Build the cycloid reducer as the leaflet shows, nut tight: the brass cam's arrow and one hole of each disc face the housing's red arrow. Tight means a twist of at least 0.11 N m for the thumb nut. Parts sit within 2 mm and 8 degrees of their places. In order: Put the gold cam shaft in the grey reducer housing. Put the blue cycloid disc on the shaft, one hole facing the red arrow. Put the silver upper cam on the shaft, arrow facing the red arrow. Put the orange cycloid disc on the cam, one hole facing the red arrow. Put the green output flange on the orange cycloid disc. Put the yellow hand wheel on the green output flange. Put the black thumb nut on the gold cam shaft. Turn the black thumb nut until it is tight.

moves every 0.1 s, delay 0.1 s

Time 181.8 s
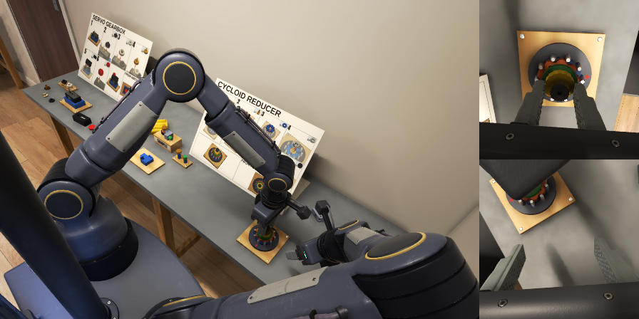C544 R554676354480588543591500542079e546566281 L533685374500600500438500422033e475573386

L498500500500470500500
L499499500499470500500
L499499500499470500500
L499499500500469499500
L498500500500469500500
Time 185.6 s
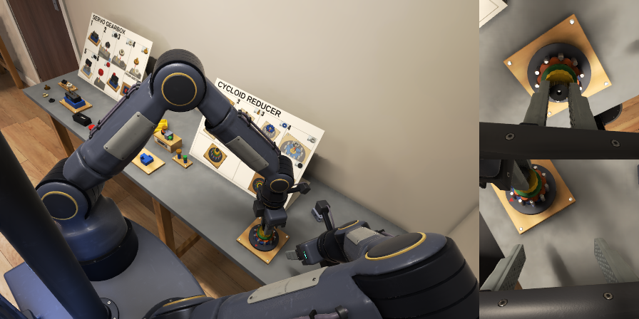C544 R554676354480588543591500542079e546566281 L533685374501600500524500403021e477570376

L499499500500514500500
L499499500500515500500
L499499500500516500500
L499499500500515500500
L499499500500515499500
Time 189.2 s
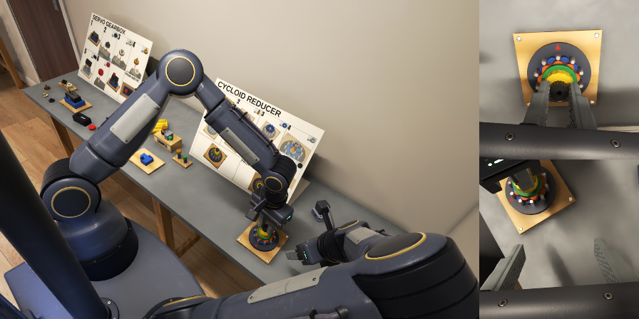C544 R554676354480588543591500542079e546566281 L532685374500600501431500572021e473582402

L499499500500536500500
L499499500500536500500
L499499500501535500500
L499499500501528500500
L499499500500513500500
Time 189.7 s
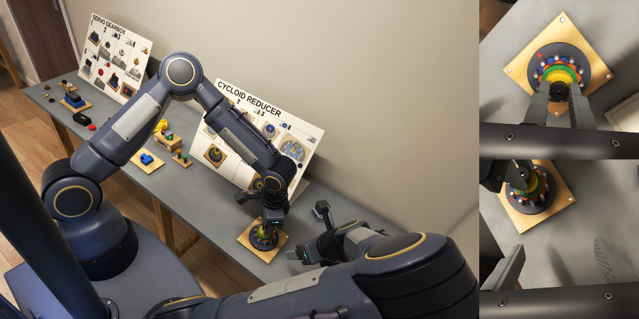C544 R554676354480588543591500542079e546566281 L532685374500600501499499600021e473587407

hold
hold
L499499500500500500515
L499499500500500500512
hold
hold
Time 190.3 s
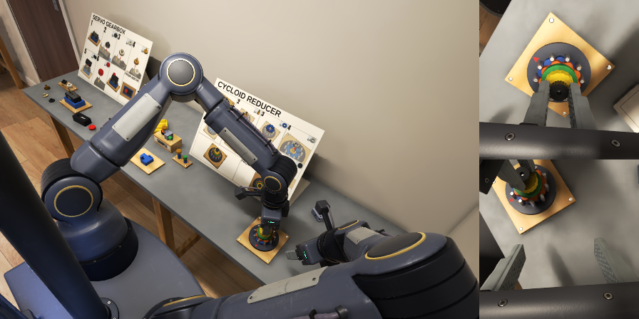C544 R554676354480588543591500542079e546566281 L532685374500600501511499599026e473587407

hold
hold
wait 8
L499500500500493500500
L498500500500481500500
L499499500500472499500
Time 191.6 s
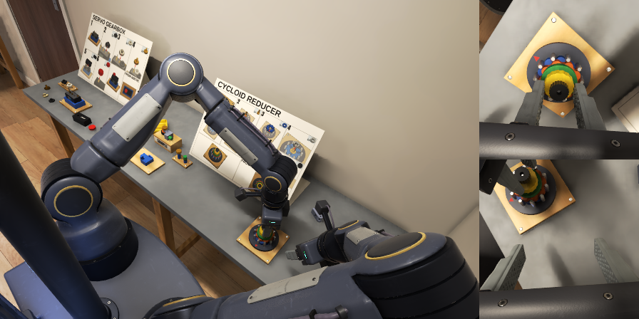C544 R554676354480588543591500542079e546566281 L532685374500600501503499600033e473587407

L499499500500469499500
L498499499500469500500
L498499500500469500500
L499499500500470499500
L499499500499470499500
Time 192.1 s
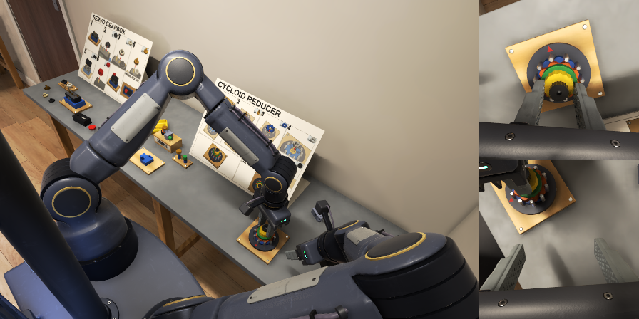C544 R554676354480588543591500542079e546566281 L532685374500600501448499585033e473583403

L499499500499470500500
L499499500500469500500
L499499500500469500500
L499499500500469500500
L499499500500469500500
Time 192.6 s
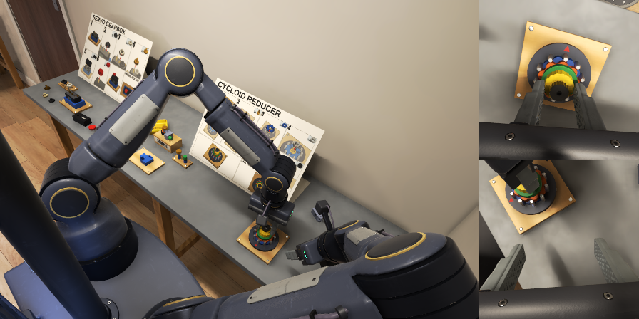C544 R554676354480588543591500542079e546566281 L532685374500600500410500543033e474580399

L499500499500469499500
L498500500500469499500
L498499500500470500500
L499499500500470500500
L500499500500469500500
